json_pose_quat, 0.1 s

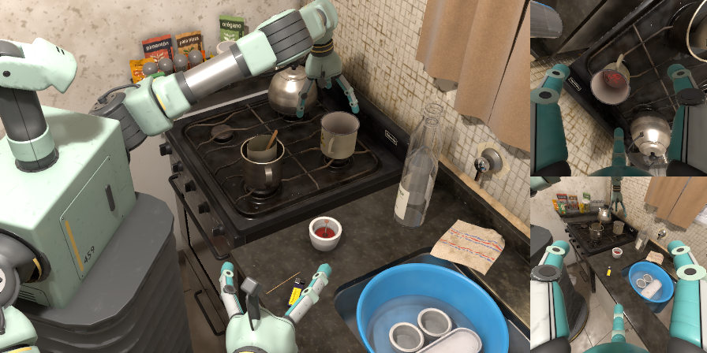R 461 -90 379, -6 94 -33, 95 -5 -31, 142, tips 0 -82 147, 71 41 147, -71 41 147. L 382 665 201, 16 3 -99, -74 -66 -14, 142, tips 0 82 147, 71 -41 146, -72 -41 147. Camera 591 -574 1072, -22 71 -67, 96 29 0
{"right": {"position": [0.461, -0.090, 0.379], "rotation": [0.482, -0.650, -0.493, -0.321], "gripper": 0.142, "thumb": [0.000, -0.082, 0.147], "index": [0.071, 0.041, 0.147], "middle": [-0.071, 0.041, 0.147]}, "left": {"position": [0.382, 0.665, 0.201], "rotation": [0.046, -0.908, 0.412, -0.068], "gripper": 0.142, "thumb": [0.000, 0.082, 0.147], "index": [0.071, -0.041, 0.146], "middle": [-0.072, -0.041, 0.147]}}

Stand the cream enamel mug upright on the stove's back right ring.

{"right": {"position": [0.461, -0.089, 0.379], "rotation": [0.482, -0.649, -0.493, -0.321]}, "left": {"position": [0.376, 0.657, 0.207], "rotation": [0.043, -0.908, 0.412, -0.067], "index": [0.071, -0.040, 0.147], "middle": [-0.071, -0.041, 0.147]}}
